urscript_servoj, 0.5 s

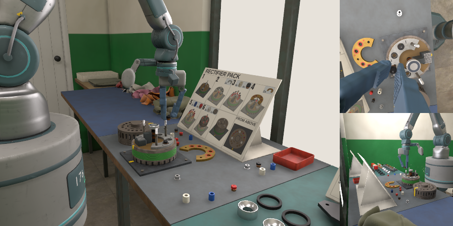R joints -30 26 124 0 30 -55, 408 215 150, -1 0 -100, -99 10 1, 13. Torso joints 255. Camera 328 -632 399, 10 96 -27, 99 -11 0
servoj([-0.5160, 0.4618, 2.1694, 0.0069, 0.5163, -0.9599])
rq_move(219)
set_torso([0.255])

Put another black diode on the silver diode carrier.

servoj([-0.4895, 0.4711, 2.1906, 0.0044, 0.4844, -0.9877])
rq_move(230)
